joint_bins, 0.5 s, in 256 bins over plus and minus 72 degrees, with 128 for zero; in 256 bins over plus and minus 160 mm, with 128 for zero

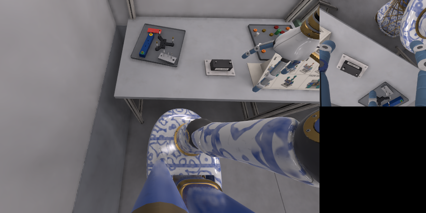R joints -8 -16 -42 107 -11 86 -122, 267 -214 284, 0 0 -100, 0 100 0, 142, tips 0 -82 147, 71 41 147, -71 41 147. Torso joints 514. Base. Head 0 69. Camera -4 150 632, 36 0 -93, 0 -100 0

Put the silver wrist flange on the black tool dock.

128 128 128 128 128 128 128 255 128 128 128 128 128 128 128 128 128 128 134 195 126 128 128
